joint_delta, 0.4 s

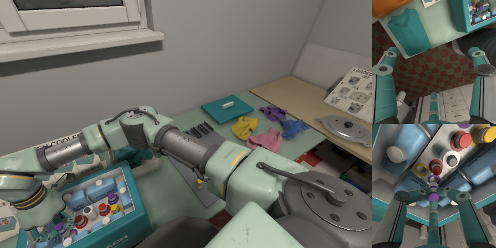R joints 81 -6 -92 79 -125 99 49, 437 147 198, -7 9 -99, -99 -9 7, 15, tips 0 -16 146, 13 7 146, -14 7 146. L joints -14 133 16 85 -85 112 -119, 412 466 541, 0 0 -100, 0 -100 0, 142, tips 0 82 147, 71 -41 147, -71 -41 147. Torso joints 487. Base. Head -38 41. Camera 92 -48 730, 59 -47 -66, -62 -79 0

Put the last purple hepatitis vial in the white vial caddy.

R495500497499497496501485t500511495i487491492m514492492 L500500500500500500501500 B500500500 E501500
